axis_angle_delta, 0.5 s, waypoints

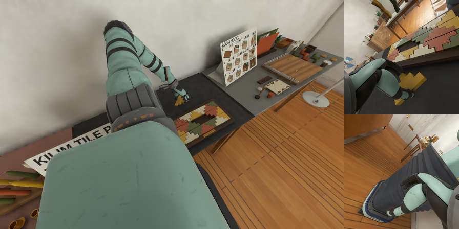R 253 -232 65, 0 0 -100, -98 22 0, 65, tips 13 1 105, 18 78 105, 3 78 105. L 280 514 64, 0 0 -100, -72 69 0, 47, tips 13 -8 105, 19 -67 105, 3 -68 105. Base. Head 66 54. Camera 50 68 634, 19 54 -82, 91 -41 -5

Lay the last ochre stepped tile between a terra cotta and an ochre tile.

right position: 0.0 0.0 0.0; rotation: 1.00 0.04 0.05 0.1; gripper: 6.4; thumb: 0.0 0.0 0.0; index: 0.0 0.0 0.0; middle: 0.0 0.0 0.0
left position: 3.3 -10.7 0.0; rotation: 0.00 0.00 -1.00 27.5; gripper: 3.2; thumb: 0.2 -3.4 -0.8; index: -0.1 2.1 -0.5; middle: 0.0 1.3 -0.3
